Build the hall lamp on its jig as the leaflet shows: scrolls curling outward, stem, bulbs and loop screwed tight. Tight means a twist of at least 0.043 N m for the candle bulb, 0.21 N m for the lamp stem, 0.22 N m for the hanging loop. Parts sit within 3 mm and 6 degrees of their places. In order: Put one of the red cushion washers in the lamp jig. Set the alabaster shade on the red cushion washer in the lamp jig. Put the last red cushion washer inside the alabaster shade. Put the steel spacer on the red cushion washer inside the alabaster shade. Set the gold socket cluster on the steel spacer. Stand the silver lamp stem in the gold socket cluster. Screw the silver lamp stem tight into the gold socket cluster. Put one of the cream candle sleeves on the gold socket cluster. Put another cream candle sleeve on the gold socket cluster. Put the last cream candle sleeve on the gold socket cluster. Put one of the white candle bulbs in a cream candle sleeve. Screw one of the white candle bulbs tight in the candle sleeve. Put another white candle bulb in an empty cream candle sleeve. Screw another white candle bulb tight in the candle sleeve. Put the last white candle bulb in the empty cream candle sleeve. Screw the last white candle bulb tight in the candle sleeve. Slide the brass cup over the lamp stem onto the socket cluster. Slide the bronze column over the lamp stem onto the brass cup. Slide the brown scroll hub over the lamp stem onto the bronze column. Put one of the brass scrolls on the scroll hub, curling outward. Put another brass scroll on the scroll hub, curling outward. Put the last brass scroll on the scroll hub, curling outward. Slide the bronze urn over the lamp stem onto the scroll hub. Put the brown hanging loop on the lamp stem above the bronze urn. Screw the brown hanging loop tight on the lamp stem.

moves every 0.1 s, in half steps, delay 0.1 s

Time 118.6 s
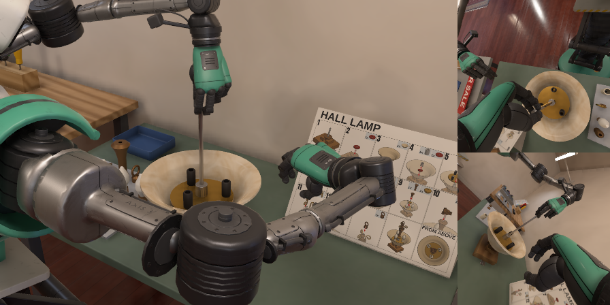C528 R534626454490581557438450560028t515525624i524568625m506569625r490540566l479539560e499588356 L486606501493591542485458589000t520459623i524444625m506446624r490458556l478459551e409564519

L493498501501612502500
L494498502501612502500e508502491
L494498502501612502500
L494498502501608502500e500496497
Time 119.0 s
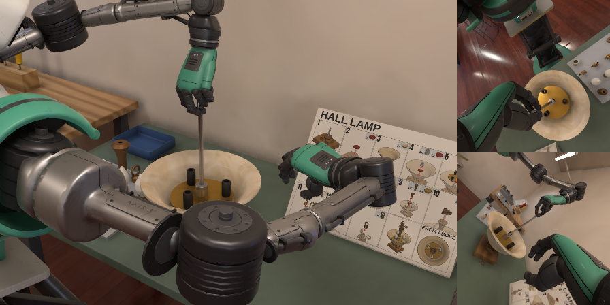C528 R534626453490581557438450560028t515525624i524568625m506569625r490540566l479539560e499588356 L486606501527590533556457571000t520459623i524444625m506446624r490458556l478459551e411566517

L495500504501590502500
L497500503501564502500
L498500501501534502500t496492497i499505498m500503498r499499500
L500500500501512502500t496494498i499504499m500502499
